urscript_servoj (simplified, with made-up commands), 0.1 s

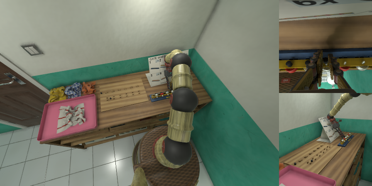R joints 22 54 24 55 -14 82 -17, 556 -281 48, -61 -1 -80, 2 -100 0, 14. Torso joints 257. Base. Camera 47 171 934, 50 -13 -86, -25 -97 0
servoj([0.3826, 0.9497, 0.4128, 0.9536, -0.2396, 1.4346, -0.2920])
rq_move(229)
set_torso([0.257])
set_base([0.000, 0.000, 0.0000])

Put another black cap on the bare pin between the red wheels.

servoj([0.3848, 0.9477, 0.4114, 0.9537, -0.2408, 1.4372, -0.2942])
rq_move(236)
